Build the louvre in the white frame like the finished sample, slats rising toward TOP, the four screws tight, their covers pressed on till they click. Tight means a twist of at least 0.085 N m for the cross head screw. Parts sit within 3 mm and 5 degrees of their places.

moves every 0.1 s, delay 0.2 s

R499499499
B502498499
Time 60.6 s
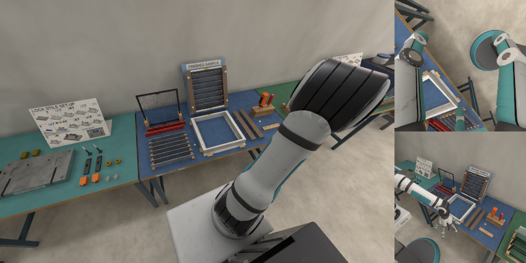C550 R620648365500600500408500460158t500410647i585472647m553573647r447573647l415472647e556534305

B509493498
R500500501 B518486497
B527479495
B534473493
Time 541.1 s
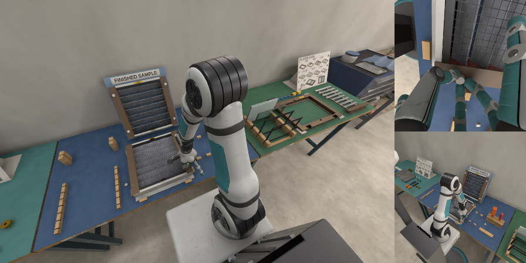C550 R485691356501600500537500593014t500485646i605466636m509512646r491512646l395466635e508537317

Ri503499497
hold
Ri499500500
hold
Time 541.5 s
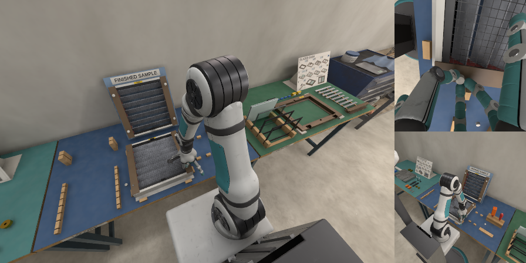C550 R485690356501600500537500593014t500485646i607465634m509512646r491512646l395466635e509537317

hold
R501498499
R501497499
R502495499
R502494500
R502494500
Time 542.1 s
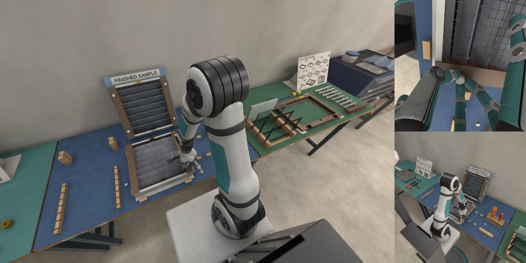C550 R485690356501600500537500593014t500485646i605465635m509512646r491512646l395466635e509536316

R501495500
R501496499
R501497499
hold
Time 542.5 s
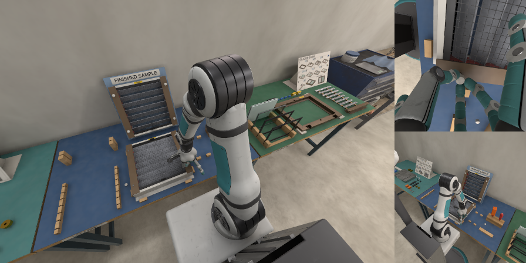C550 R485688356500600500537500593014t500485646i605465635m509512646r491512646l395466635e510535315

hold
hold
R501501500
R501503499
R501504499
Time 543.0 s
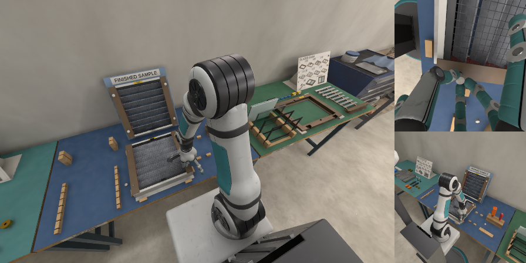C550 R485687356501600500537500593014t500485646i605465635m509512646r491512646l395466635e510535314

R502504500
R502504500
R501504500
R501503500
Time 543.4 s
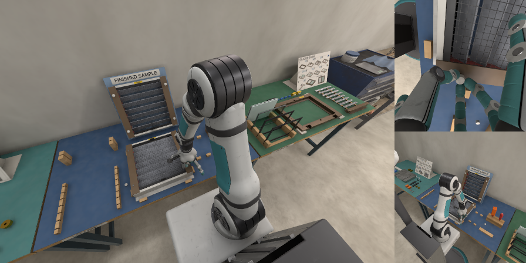C550 R485689356501600500537500593014t500485646i605465635m509512646r491512646l395466635e509536316

R501502499
R501502499
hold
hold
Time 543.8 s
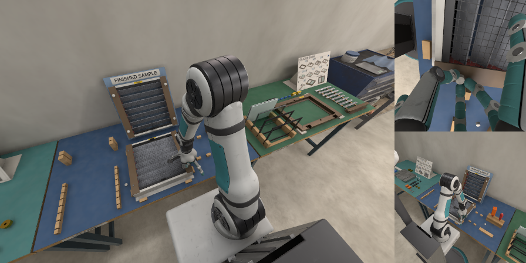C550 R485690356501600500537500593014t500485647i605465635m509512646r491512646l395466635e509537317

hold
Rt500501500m499499500r501499500
Rt500499500m500499500r500499500
Rm500501500r500501500
Rm501501500r499501500
Rt500499500m501502500
Rt500498500m501502500r499502500
Rm501502500
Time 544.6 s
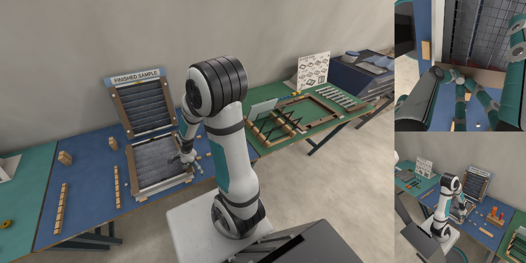C550 R485691356501600500537500593015t500484647i605465635m509512647r491513646l395466635e508537317

hold
Rr500500499
Rt500499500r500499500
R501498500
R501496500
R501495500i502499499r500501500l498499499
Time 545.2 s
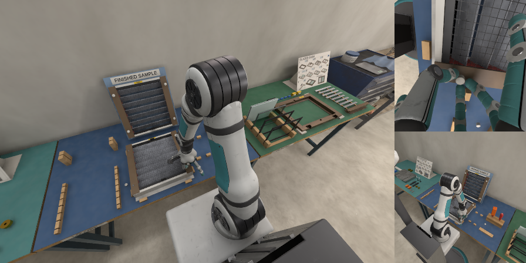C550 R485691356501600500537500593019t500482646i605465635m510514646r490514646l395466635e508537317

R502495499i505499497r500501500l495498497
R502496499i505499496l495498496
R501497500i504499496l495498496
Ri503499497
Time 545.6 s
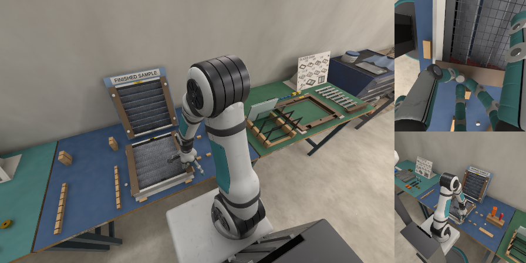C550 R485689356501600500537500593020t500482646i609464633m510514646r490514646l391465633e509536316

Rl496499496
Rl498499498
Rt500503500m498497500r501497500
Rt500505500m497496500r502496500
Rl498500498
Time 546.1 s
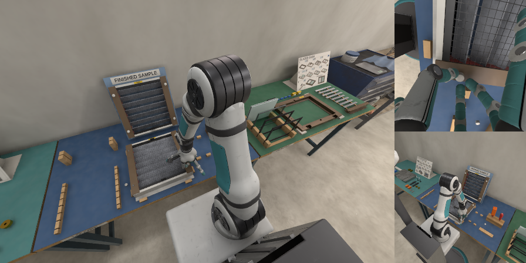C550 R485689356501600500537500593020t500482646i613463629m510514646r490514646l389464631e509536316

Rt500505500m497496500r503496500
Rt500502499m499498499r501498499l499500499
Rt500510494i497501503m494492495r506492495l501500500
Rt500502500i501500500m499498500r502498500l498499498
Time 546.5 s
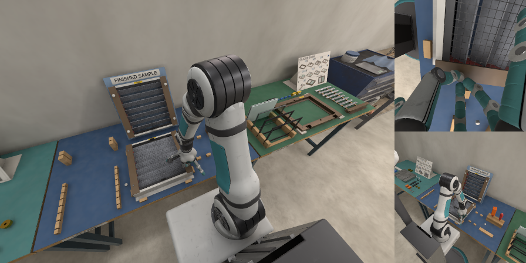C550 R485689356501600500537500593010t500488647i613463629m507510647r492510647l389464631e509536316

Rt500506497i499500501m496495497r504496497l499499499
Rt500510494i496501503m492491493r508491493l500500499
Rt500517488i493502506m488485487r512485487l504501503
Rt500513491i493502506m489488490r511488490l506502505
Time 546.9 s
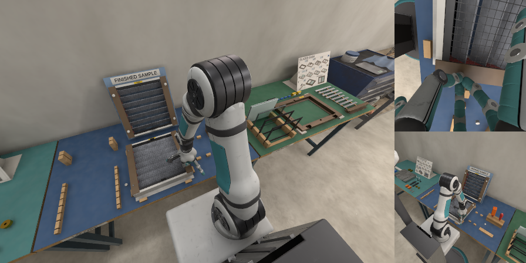C550 R485689356500600500537500593001t500493644i612464630m507507645r493507645l390464632e509536316

Rt500510493i495502504m490490491r510490491l506502505
Rt500509494i497501502m491490492r509491492l506502505
Rt500494504i510497491m500502501r500502501l492498493
Rt500499500i509497493m496498498r504498498l494498495
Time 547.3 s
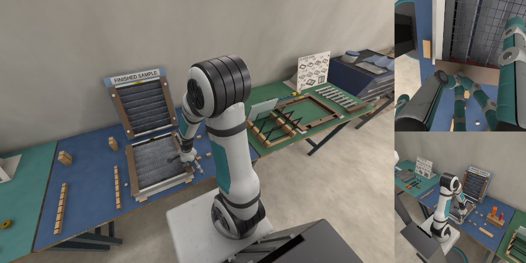C550 R485689356501600500537500593000t500496642i602467638m506506645r494506645l396466636e509536316

Rt500506496i502499498m493493494r507493494l498500498
Rt500508495i494502505m492491493r508491493l506502505
Rt500506497i494502505m494494495r507494495l506502505
R501500499t500507496i494502505m493492494r508492494l506502505
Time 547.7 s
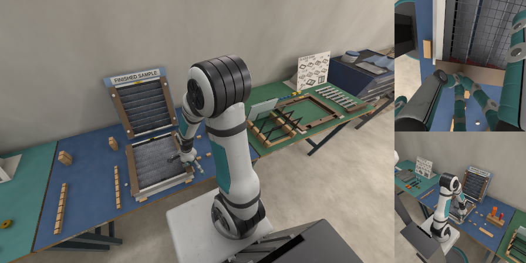C550 R485689356501600500537500593000t500495642i608465634m506506645r493506645l392465634e509536316

Rt500506496i494502504m493493494r507493494l506502504
R501501499t500504497m494494495r506494495l505502504
R501502499t500494504i511496490m500503501r500503501l489496490
R501503499t500497502i513496490m498500499r502500499l488496490
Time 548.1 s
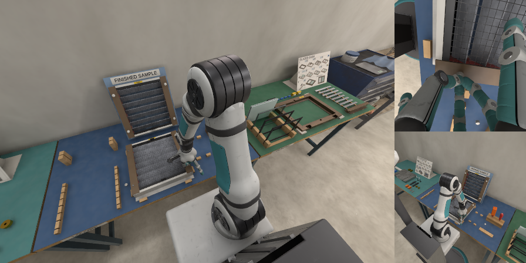C550 R485689356501600500537500593000t500496643i600467640m506506645r493506645l400467640e509536316

R501504499t500502500i506498495m495496497r505496497l492497494
R501505499t500506496i494502504m493492494r507492494l500500499
R501506499t500505497i494502505l504501503
R501507500i494502505l506502505
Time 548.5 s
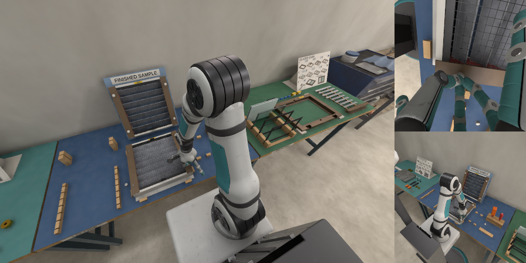C550 R485689356500600500537500593000t500497642i608465633m507508646r493508646l392465634e509536316

R501507499i494502504l506502504
Rt500505497i494502504m493492494r508492494l506502504
Ri494502504m492491494r508491494l505502503
Rt500506497i493502504l507502504
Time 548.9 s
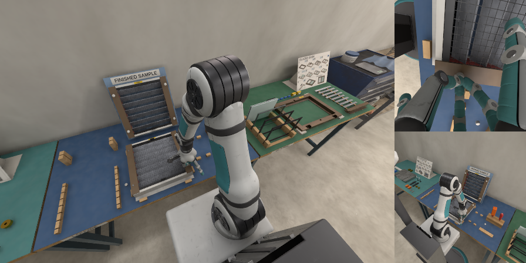C550 R485689357500600500537500593000t500497642i600467639m506507645r493507645l399467639e508536317

hold
Rl506502504
Rt500505497i497501501m493492494r507492494l505502502
Rt500504498i497501501m494493495r507493495
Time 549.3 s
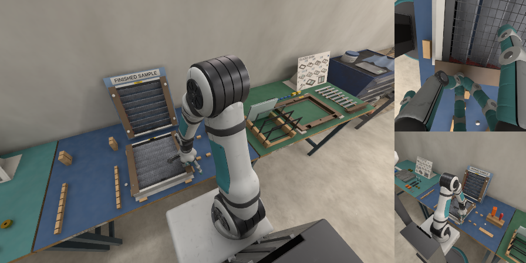C550 R485689357500600500537500593000t500497642i593469643m506507646r493507645l406469643e509536317

R501506499t500502498i497501501m494494495r506494495l502501501
R501504499t500502499r506494496l501500501
R501501499m495494496
R501498498t500503498m494494495r506494495
R501497498t500504498m494493495
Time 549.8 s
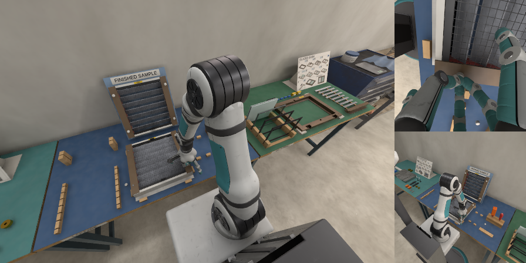C550 R485689357500600500537500593000t500497642i589471645m506507645r493507645l409471645e509536316

R501498499t500502499m495495496r505495496
Rt500503499
Rt500501500i502500499m496497498r504497498l499500499
Rt500502499i503499499m495496497r505496497l498499498
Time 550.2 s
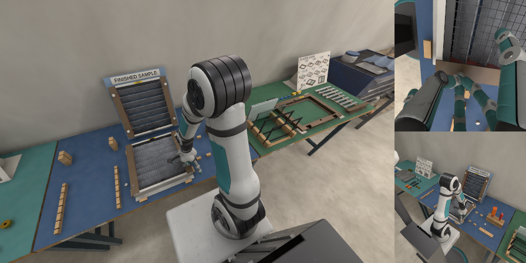C550 R485689356501600500537500593000t500496643i589471645m506507645r493507645l410471645e509536316

Rt500500499i505499498m496497497r504497497l496499497
Rt500494501i511497494m499502499r501502499l488496493
Rt500488503i513496492m503507501r497506501l484495490
Rt500487503i513496491m504508501r496508501l486496491
Ri512496491l488496491
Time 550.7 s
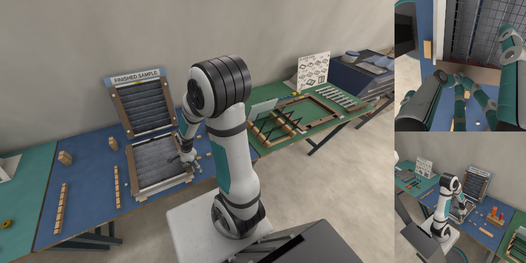C550 R485689356501600500537500593002t500493643i597469641m507507645r493507645l403468641e509536316

Rt500496501i510497492l491497493
hold
Ri503499497
hold
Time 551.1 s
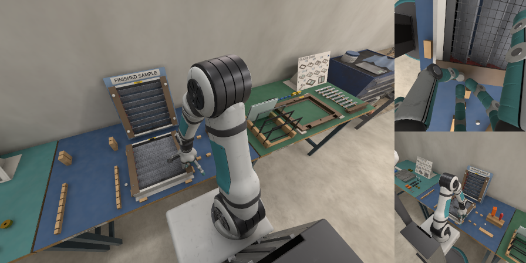C550 R485689356501600500537500593020t500482646i611464631m510514646r489514646l388464630e509536316

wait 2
R502500499
R502501499
R501502499
R501503499
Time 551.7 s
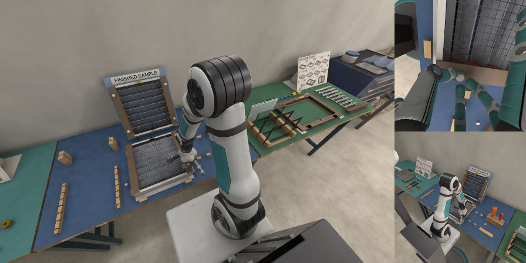C550 R485689356501600500537500593021t500482647i613464629m511515646r489515646l388463630e509536316

R501503500
R502502500
R501502500
hold
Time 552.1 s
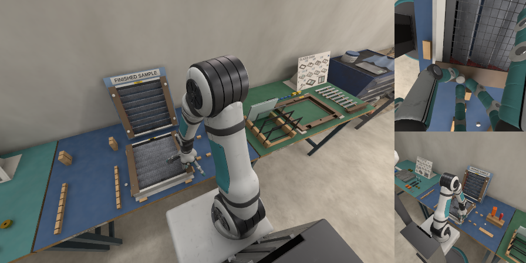C550 R485690356501600500537500593021t500482647i613464629m511515646r489515646l388463630e509537317

R501500499
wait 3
Rt500501500m499499500r501499500
Rm501500500r501500500
Rt500502499i498500502m499499499r501499499l501500501
Ri496501504m499499499l502501502
Ri495502505
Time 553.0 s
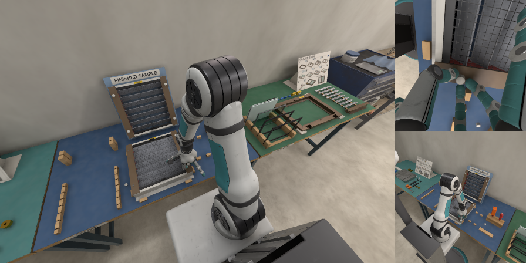C550 R485691356500600500537500593019t500483646i613464629m510514646r490514646l388463630e508537317

Ri497501503r500499500l502501502
Rt500499501i503499497m501501501r499501501l498499498
Rt500502501m499498501r501498501
Rt500501500i503499497m500499500r500501500l499499499
Ri500500499r501499499l501500501
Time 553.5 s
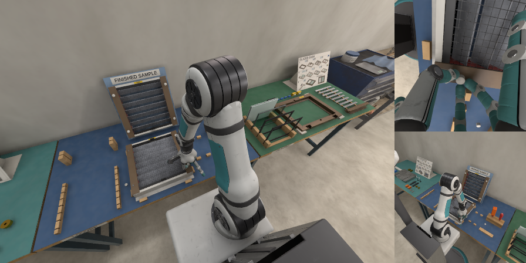C550 R485691356501600500537500593017t500484646i609465633m510513646r490514646l390464632e508537317

Rt500502499i499500501m499499499r501499499l502501502
Rl502501502
Rl502501502
R501498499i501500499
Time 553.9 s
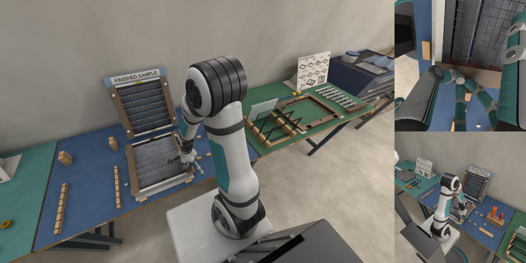C550 R485691356501600500537500593016t500485646i608465633m509513646r491513646l389464631e508537317

hold
R501498499m499498500
R501498500i499500501
Ri498501502
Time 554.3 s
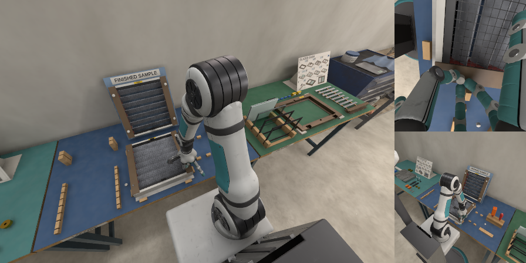C550 R485691356501600500537500593015t500486646i609465633m509513646r491513646l391464632e508537317

hold
Ri500500499
hold
Ri501499499
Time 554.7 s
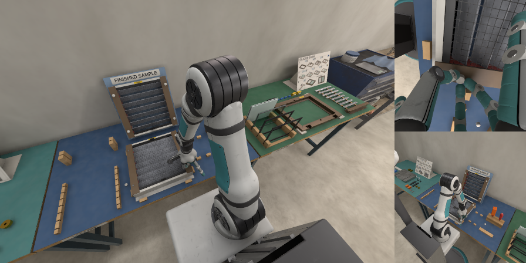C550 R485690356501600500537500593014t500486646i608465634m509512647r491513646l391464633e508537317

hold
R501498499
hold
R501498499
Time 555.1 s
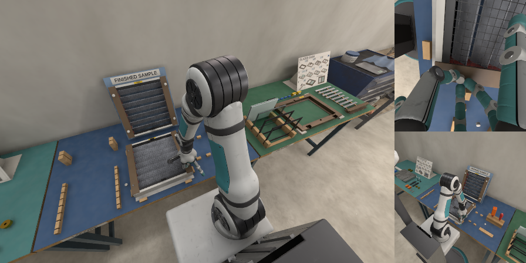C550 R485690356501600500537500593014t500486646i606465635m509512647r491513646l391464633e508537317

hold
R502498500
R502498500
hold
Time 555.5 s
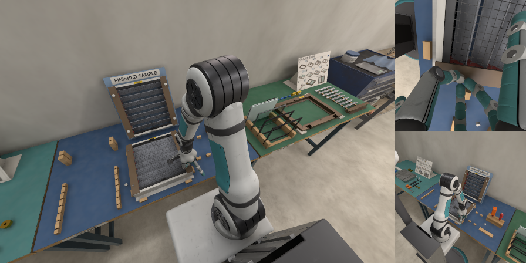C550 R485690356501600500537500593014t500486646i608465634m509512646r491513646l391464633e509536317

hold
R501498499t500499501i505499496r499501501l496499496
R501497499t500499500l497499497
R501497499t500501500i502499498r500499500l499500499
R501497500m499499500
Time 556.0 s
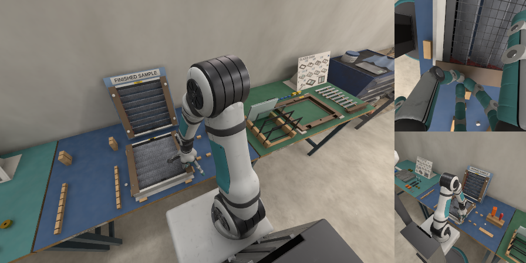C550 R485689356501600500537500593013t500486646i609464632m508511646r491513646l390464632e509536316

R501497500t500501500i499500501l501500500
R501497499
R502497499t500499501i504499496m501501501r501500501l496499496
Ri504499496l492497493
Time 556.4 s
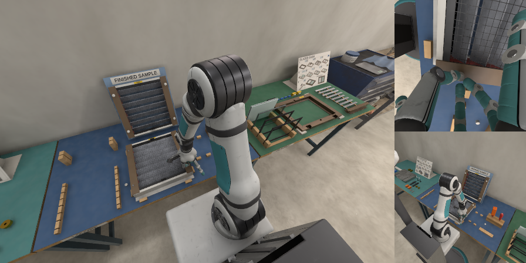C550 R485688356500600500537500593012t500487646i609464633m508511646r491512646l393465634e509536315

Rt500499501
R501500499i504499496m500501500
Ri503499497l497499497
hold
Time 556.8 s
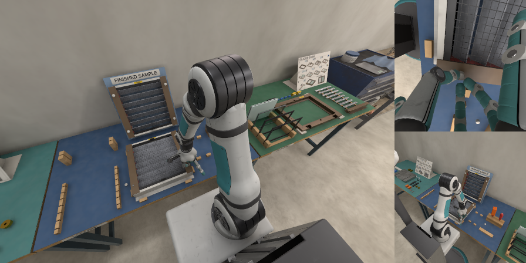C550 R485688356500600500537500593013t500486647i610464632m508511647r492512647l389464631e510535315

R503497501500499500500t500497500m502502500r498502500
R505492504500497500500t500495500i504499496m503504500r497504500
R509487507500495501500
R513482509501493501500
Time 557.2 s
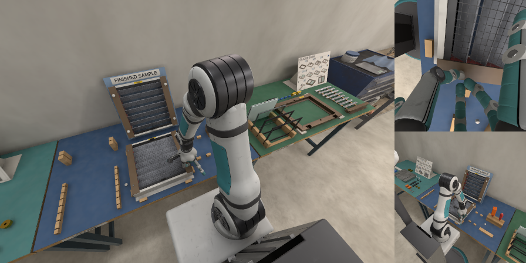C550 R486687356501600500536500593015t500484647i610464632m509512647r491513647l389464631e510535315

R516482512501492500500i503499497r499501500
R518485516500491500500
R521490521500489500500
R524496526501488500500
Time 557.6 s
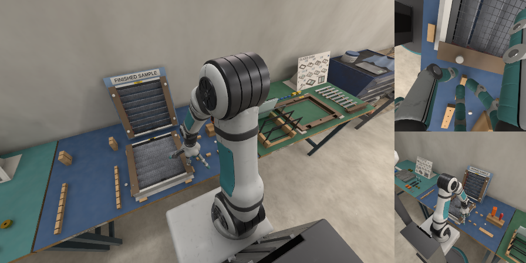C550 R491681361500600500525500597023t500481647i611464631m511516647r489516647l389464631e515533311

R526500527501487499500
R527500528501487499500
R528500527501487500500
R529499527501487500500
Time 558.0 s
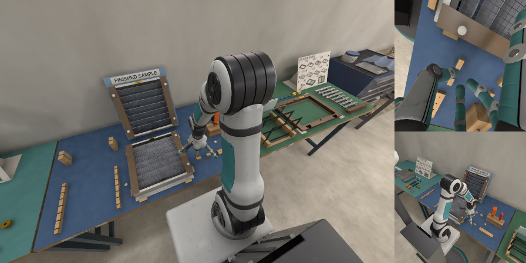C550 R501679372500600501507499600023t500481647i612464630m511516647r489516647l389464631e519533314

R529500527501487500500
R528501527502487500500
R527502527502487500500
R526502527501488499500
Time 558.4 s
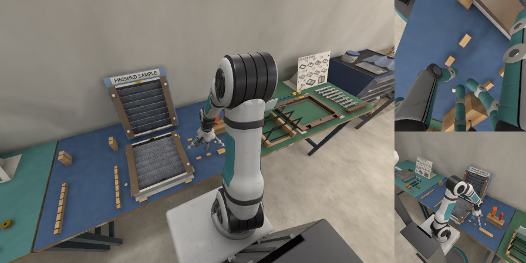C550 R513680384499600502488498599023t500481647i612464630m511516647r489516647l389464631e523536321

R525505525501490499500
R522509523501491500500
R519513521501493500500
R515516519501495499500
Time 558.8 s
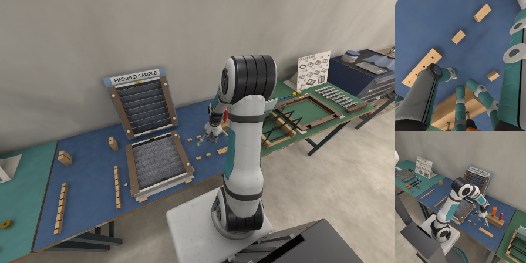C550 R523682396499600503471497596023t500481647i612464630m511516647r489516647l389464631e527540328

R512519517501496499500
R509520513
R506517509500499500500
R503513506
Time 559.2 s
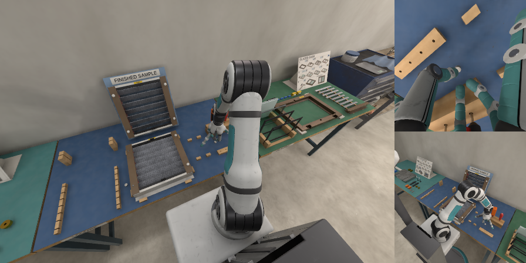C550 R529689404499600503464497593023t500481647i612464630m511516647r489516647l389464631e530546337

R502508503
hold
hold
hold
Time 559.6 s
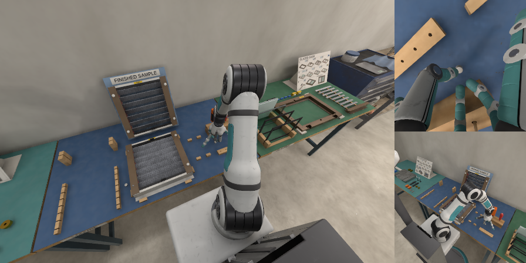C550 R531695406499600503463497593023t500481647i612464630m511516647r489516647l389464631e531551342

hold
hold
R499499499
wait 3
R502501499
